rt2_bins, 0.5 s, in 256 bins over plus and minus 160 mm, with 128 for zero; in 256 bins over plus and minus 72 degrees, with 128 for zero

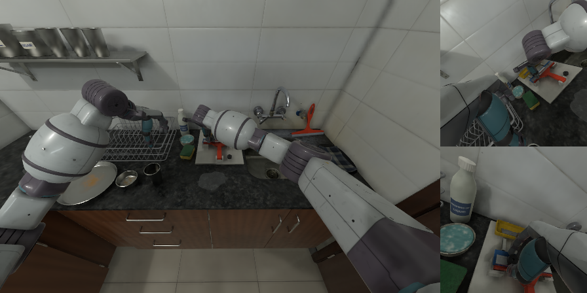R 888 63 74, 0 0 -100, 95 -32 0, 20, tips 20 38 153, 34 80 155, 8 78 154. L 688 273 245, 0 0 -100, -97 26 0, 86, tips 21 -5 153, 30 -111 155, 6 -112 154. Base. Head 0 42. Camera 181 0 644, 74 0 -67, 0 -100 0

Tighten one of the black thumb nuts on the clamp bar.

0 128 127 128 128 128 201 197 128 125 128 128 131 128 128 131 128 128 128 128 128 128 128 70 128 128 128 128 128 128 128 128 128 128 128 128 128 128
